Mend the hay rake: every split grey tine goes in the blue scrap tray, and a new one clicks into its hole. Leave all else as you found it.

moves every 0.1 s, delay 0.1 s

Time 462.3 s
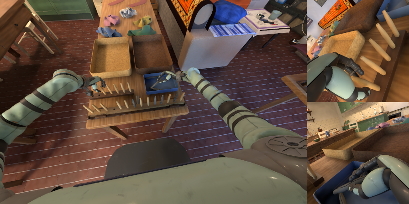C562 R514635358422546458452500588002t513531604i520545605m504547605e586599290 L427627336500600500470500405025t513480604i520442605m505442605e382581250

R501503499 L500506499
hold
R500499499500500499500
hold
hold
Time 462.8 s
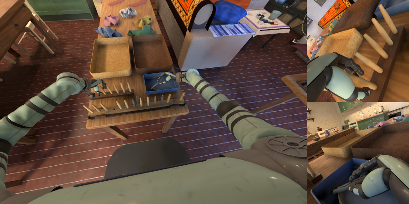C562 R514637358423547458452500588002t513531604i520545605m504547606e585599291 L427630336500600500470500405025t513480604i520442605m505442605e383584250

hold
Rt501508498i498494498m501494497 Lt500498501i500502501m500503500
Rt500503499i499498499m500498499 Lt500496501i500504501m500505500
Rt500499500i500501500m500501500 Lt500495500i500505500m500505500
Ri500501500m499501500 Lt500494500i500507500m500506500
Rt500498500i500502500m500502500 Lt500494500i500507500m500506500
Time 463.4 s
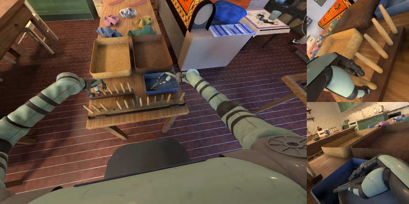C562 R514637358423547458452500588005t512530604i521547606m504548606e585599291 L427630336500600500470500405017t513476605i520446606m505447606e383584250

Rt500498500i500502500m500502500 Lt500495500i500506500m500506500
Rt500495500i500507500m500506500 Lt500495500i500507500m500506500
Rt500491500i499511500m500510499 Lt500499499i500507499
Rt500493500i499509500m501508499 Lt500494498i499504498m500502498
Rm501504500 Lt501487495i498504497m500504496
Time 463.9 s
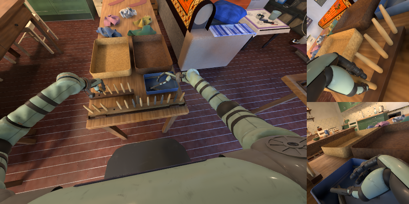C562 R514637358423547458452500588017t512524604i521554606m504555606e585599291 L427630336500600500470500405006t513472605i521454606m505453606e383584250

Lt502481493i498505497m500506496
Lt502488496i499504498m500505498
R500496499501500500500 L501496499t501490497
R499484498503499496500 L501485499500501500500
R497472496506498492500 L502473497
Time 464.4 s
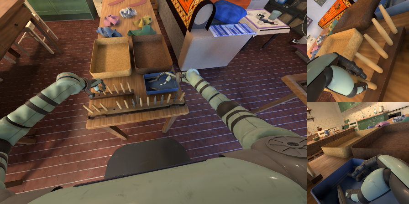C562 R514636358423548458452500588026t512520604i520559606m505559606e587598291 L427629336500600500470500405004t513470604i521454605m505452605e382582250

R491470488508497489500 L506471485
R485474480509496487500 L513475472501501500500
R480477475510496487500 L524484467501501499500t502488496i498506498m500507497
R478480472510496487500 L533492467501501499500t502486495m499508496
R477482472510496486500 L535498468501501499500t502485495i498507498e506514495
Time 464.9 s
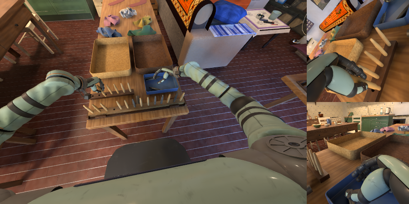C562 R507623350439571464447497584026t512520604i520559606m505559606e598588294 L435618325500600502469502405004t513470604i520454605m506452605e379579246

R477483472509496486500 L531500470501501499500i498507497
R477482472509496486500 L521500472t501486495i498508497
R476483472510496486500 L511501475500501500500
R476483472510496487500 L505500481
R476484472509496486500 L502500487t501489496i498506498m501507497
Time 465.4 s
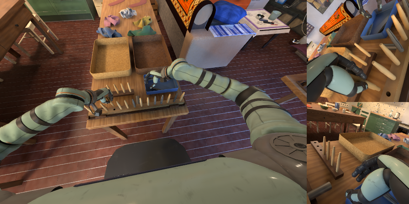C562 R495615335463590476440496580026t512520604i520559606m505559606e593582301 L447618310501600504467504406003t513469604i520454605m504453605e380584241

R476486472509496486500 L501499493t501491497m501505497
R476489472510496486500
R476494471510496486500 Li499506498
R477497471509496487500
R480499475508497489500
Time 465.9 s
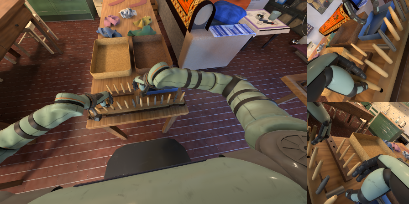C562 R482610320489599493433498575026t512520604i520559606m505559606e574579310 L447618308501600504467504406004t513470604i520453606m506452605e380584240

R485500481506498491500
R492500489503499495500
hold
R502499499500499500500
hold
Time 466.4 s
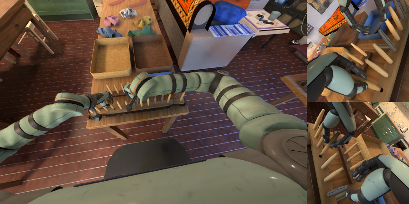C562 R477611314500600500431500573026t512520604i520559606m505559606e566578312 L447618308501600504467504406004t513470604i521454606m506452605e380584241

hold
hold
hold
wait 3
L501506500
L501512500
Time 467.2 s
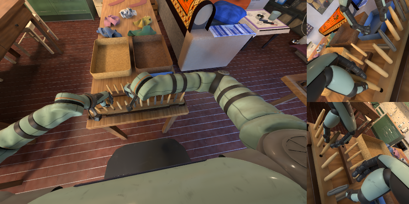C562 R477611314500600500431500572026t512520604i520559606m505559606e566578312 L447618308501600504467504406004t513470604i521454606m506452605e380584240

L501509499
L500504498
L501501499500500499500
L501499499
hold
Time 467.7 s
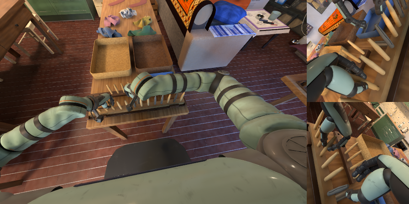C562 R477611314500600500431500572026t512520604i520559606m505559606e566578312 L447623308502600503467504406004t513470604i521454606m506452605e380586239

hold
R501511499 L501504500
R501523499500501500500 L501509499
R500527499 L501510499
R500527498 L501509499
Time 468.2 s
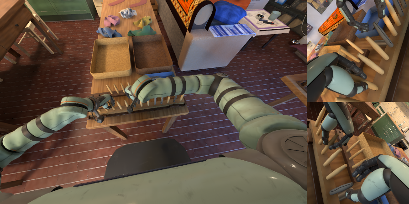C562 R477616314500600500431500573026t512520604i520559606m505559606e567581310 L447625308502600503467504406004t513470604i521454606m506452605e381587238

R501521498 L501505499
R501513499 Lt501489497m499507498
R501505500 L500499499t501487495i498506497m499507497
R501501500 L500495499t501486495i498507497m499508497
L500494500
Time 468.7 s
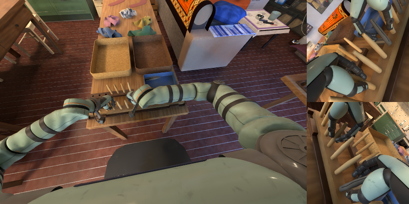C562 R477627313500600500431500573026t512520604i520559606m505559606e567587307 L447627308502600503467504406004t513469604i520454605m505452605e381588237

hold
hold
L501497498
hold
hold
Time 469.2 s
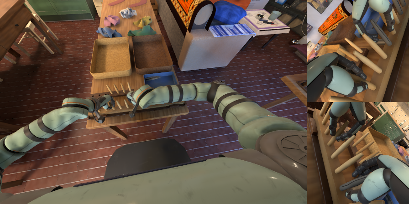C562 R477627313500600500431500573026t512520604i520559606m505559606e567587307 L447626308502600503467504406003t513469604i520454605m504452605e381588237

hold
hold
Rt500503500i500496500m500497500 Lt501484494i498508497m500509496
Rt500505500i500494500m500494500 Lt501482493i498509496m500510495
Ri500494500
